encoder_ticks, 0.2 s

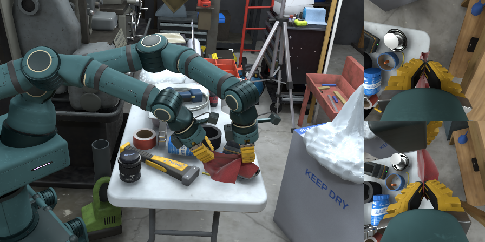R joints -71 89 -58 52 -113 -41 157, 554 424 169, 39 46 -80, 71 -71 -7, 0. L joints 53 58 64 66 -82 80 -128, 634 505 170, 10 20 -97, 71 -70 -7, 0. Torso joints 15. Camera 1095 -239 772, -60 62 -51, 70 72 4
1240,3066,1391,2637,767,1584,3832,0,2655,2704,2782,2803,1111,2956,586,0,15

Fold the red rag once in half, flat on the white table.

1240,3066,1391,2637,768,1584,3832,0,2656,2704,2782,2804,1110,2956,586,0,15
